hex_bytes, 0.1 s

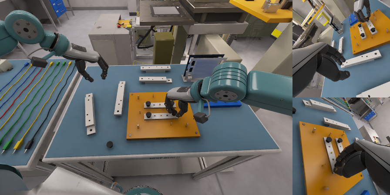R 107 385 254, 4 100 -5, -67 7 74, 16, tips 15 30 124, 23 60 125, 6 61 125. L -192 308 363, 3 100 2, -89 3 -45, 29, tips 15 -25 125, 24 -69 125, 7 -69 126. Base. Head 18 50. Camera 445, 0 76 64, 100 0 0

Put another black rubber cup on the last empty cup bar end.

7F180A81981F8077FEFE0800800800800800800800800800800800800800800800B21800800800800800800800800800800800800800800
